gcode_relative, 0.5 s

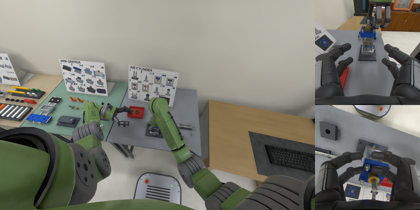R 418 54 148, 0 0 -100, -31 95 0, 15, tips 18 -16 131, 18 15 131, -18 16 131, -18 -16 130. L 461 259 160, 0 -97 -26, -100 0 0, 72, tips 18 44 147, 18 -44 147, -18 -43 147, -18 44 146. Base. Camera 106 13 843, 58 8 -81, 14 -99 0

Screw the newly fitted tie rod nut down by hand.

T1 G91 G1 X9.7 Y-11.1 Z-0.7 A0.0 B0.2 C49.4 S15.0
T2 G91 G1 X0.0 Y0.0 Z0.0 A0.0 B0.0 C0.0 S71.9
